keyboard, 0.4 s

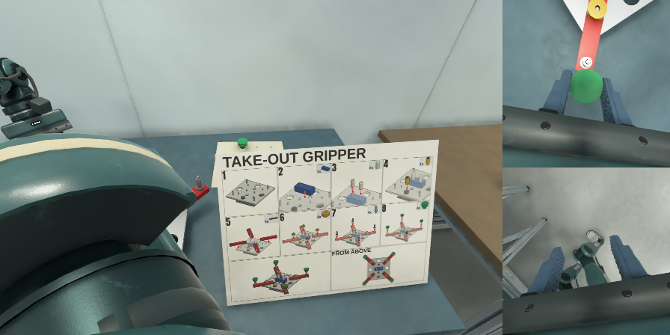R 485 357 -227, 0 100 0, -5 0 -100, 60. L -442 372 448, 31 91 -26, -64 0 -77, 37. Base. Head 50 40. Camera 524, 0 64 77, 100 0 0

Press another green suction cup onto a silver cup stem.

L> d4 f1 s3 x37
